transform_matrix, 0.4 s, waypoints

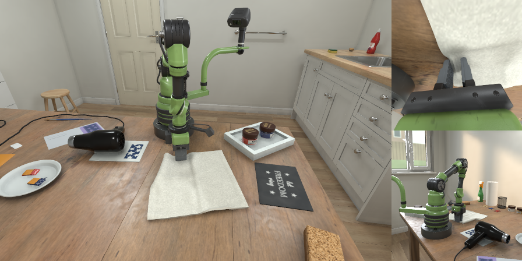R 189 -89 16, 0 0 -100, 88 -47 0, 19. Camera 669 -383 424, -70 53 -48, 60 80 0
matrix: 0.469 0.883 0.000 0.189 0.883 -0.469 0.002 -0.089 0.002 -0.001 -1.000 0.016; gripper: 0.019

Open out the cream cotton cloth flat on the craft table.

matrix: 0.469 0.883 0.000 0.198 0.883 -0.469 0.003 -0.094 0.002 -0.001 -1.000 0.016; gripper: 0.004
